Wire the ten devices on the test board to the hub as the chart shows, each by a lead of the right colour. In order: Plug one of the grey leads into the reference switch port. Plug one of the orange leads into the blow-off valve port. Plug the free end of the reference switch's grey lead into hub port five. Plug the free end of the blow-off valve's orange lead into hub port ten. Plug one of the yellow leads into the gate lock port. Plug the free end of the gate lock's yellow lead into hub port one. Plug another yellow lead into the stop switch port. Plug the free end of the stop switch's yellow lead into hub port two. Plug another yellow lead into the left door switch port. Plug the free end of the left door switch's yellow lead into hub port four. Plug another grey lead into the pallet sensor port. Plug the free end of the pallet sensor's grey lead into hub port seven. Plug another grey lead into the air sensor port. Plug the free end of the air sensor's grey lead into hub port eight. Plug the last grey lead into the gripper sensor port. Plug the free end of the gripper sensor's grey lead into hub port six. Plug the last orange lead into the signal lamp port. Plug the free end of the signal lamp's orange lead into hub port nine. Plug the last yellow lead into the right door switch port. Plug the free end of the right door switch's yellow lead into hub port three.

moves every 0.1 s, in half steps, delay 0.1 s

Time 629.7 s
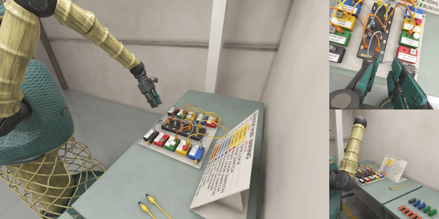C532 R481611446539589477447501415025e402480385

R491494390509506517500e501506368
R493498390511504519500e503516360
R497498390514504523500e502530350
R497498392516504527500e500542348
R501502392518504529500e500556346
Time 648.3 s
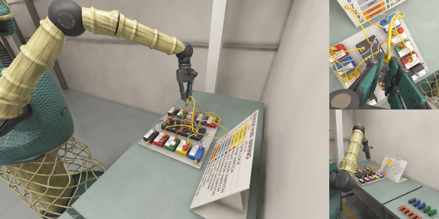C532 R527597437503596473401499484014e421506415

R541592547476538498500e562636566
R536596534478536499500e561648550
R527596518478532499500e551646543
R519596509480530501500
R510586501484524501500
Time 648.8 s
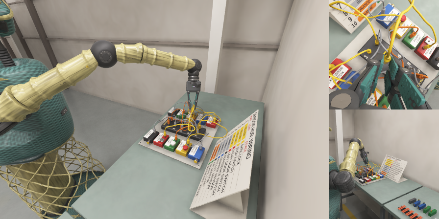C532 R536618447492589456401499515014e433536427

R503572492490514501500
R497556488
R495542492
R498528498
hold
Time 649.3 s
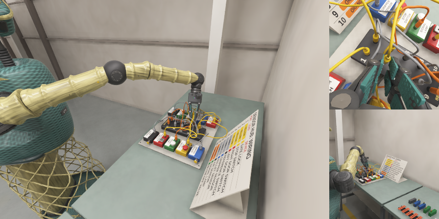C532 R538636445486586451404500527014e438555430

R500504500
hold
hold
R498502500
R498506500498500498500
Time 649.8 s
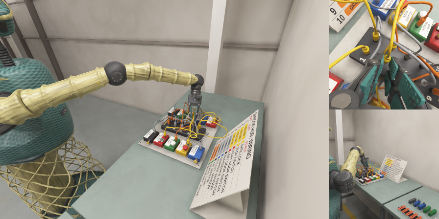C532 R538637446486586451404500527014e438556430

R498508500
R498510502
R500512500
R500512500
R500512500
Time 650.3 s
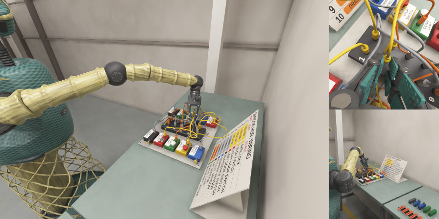C532 R537640446487585450404501527014e438557430

R498512500
R500514500
R500518500
R500520500
R498522500
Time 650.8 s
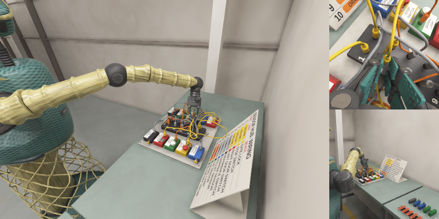C532 R537641446487585449404501527014e438559431

R500526500
R500530500
R500528498
R498530500
R500502500502500500500
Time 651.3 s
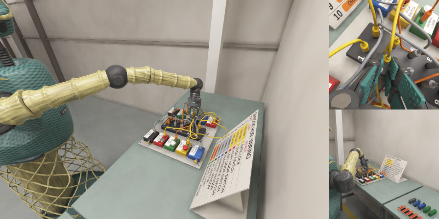C532 R537643446487585448404502527014e439561431

hold
hold
hold
hold
hold
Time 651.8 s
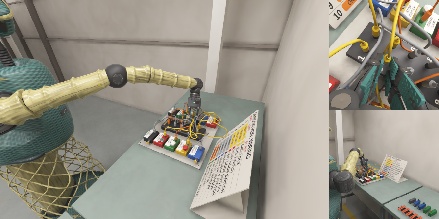C532 R537643446487585449404502527014e438560431

R498502500502500500511
hold
hold
hold
hold
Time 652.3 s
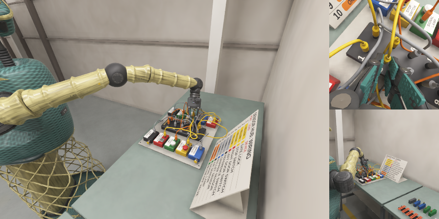C532 R537643446488585449404502527016e438558431

hold
hold
hold
R500500500
R500496502
R500492504
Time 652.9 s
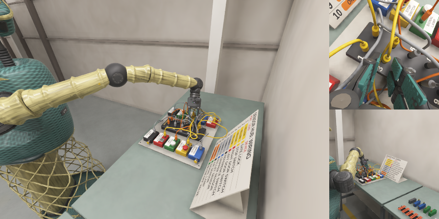C532 R537643446487585450404501527025e438559431

R502488504
R502488504
R500490504
R500490504
R500488504
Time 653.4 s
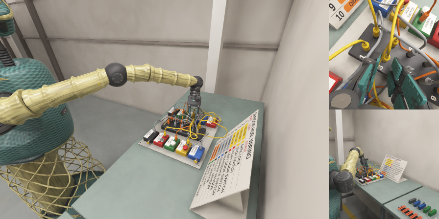C532 R538640447487585450404501527025e438558431

R500488504
R500488504
R500488504
R502488504
R502488504
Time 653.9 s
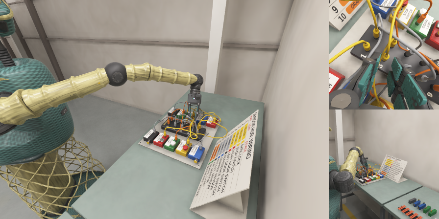C532 R538637448487585450404501527025e438558432

R500488504
R498490504
R500488504
R500488504
R502490504
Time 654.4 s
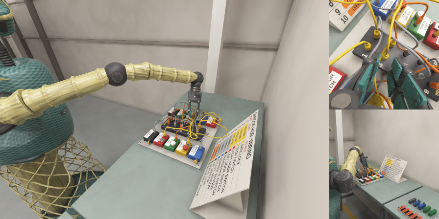C532 R538634449487585450404501527025e438558432

R500490506
R500488506
R500488504
R500490504
R500490504
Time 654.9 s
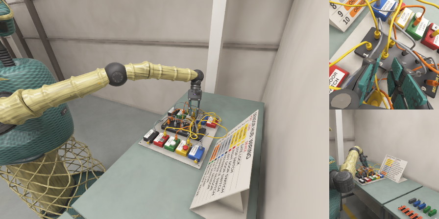C532 R538631450487585450404501527025e437558432

R500488504
R500490504
hold
R500500500
hold
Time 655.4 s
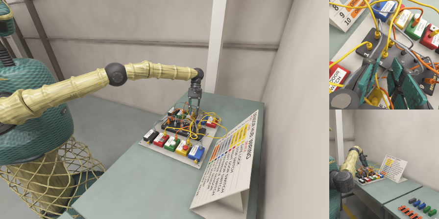C532 R539629451487585450404501527025e437559433

hold
R500468500
R500432500
R500406500504500500500
R496400500506500500500
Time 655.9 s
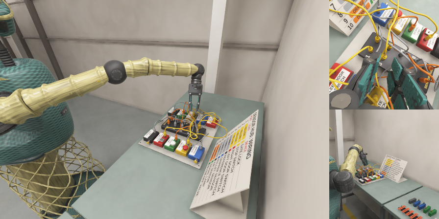C532 R539620451487586450404501527025e437555433

R488398505510500497500
R475402514514502497500
R456412529516502495500e461384486
R443426542518500495515e453380481
R431440551520500497500e452384471
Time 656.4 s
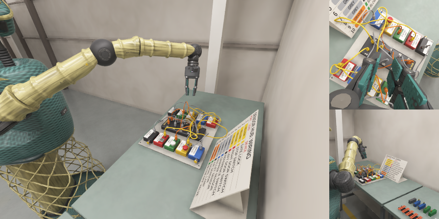C532 R530593456491592461404502527031e427525429

R426450557520500497524e454396465
R422458559520500497500e450406471
R420464561522500497519e445414480
R418470561522500497500e443422482
R418472563522500497519e445428482
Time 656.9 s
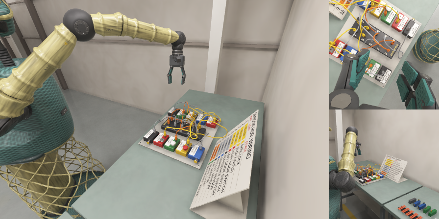C532 R510583472495598478404501527071e412500423

R418478563522500497500e447436483
R418482563520500497518e447442485
R416486564520500497500e449450487
R418486563518502497500e451456491
R428490557514502499500
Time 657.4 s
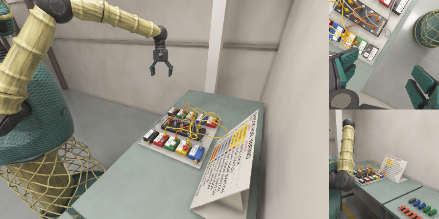C532 R488578489500600495404501527100e397485421

R443494548510500499500
R468498528
hold
hold
hold
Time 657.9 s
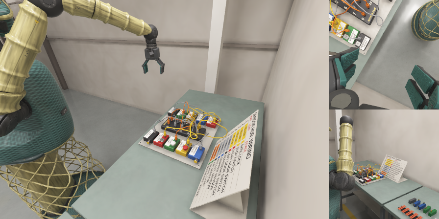C532 R480577496501600499404501527100e393481422

hold
R498500502
hold
hold
hold
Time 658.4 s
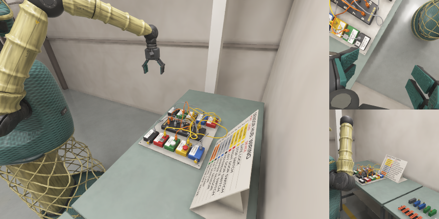C532 R480577496500600500404500527100e393481421

R500500500
hold
hold
hold
hold
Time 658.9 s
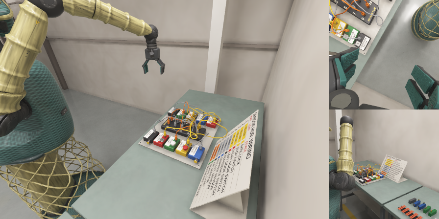C532 R480577496500600500404500527100e393481421

done
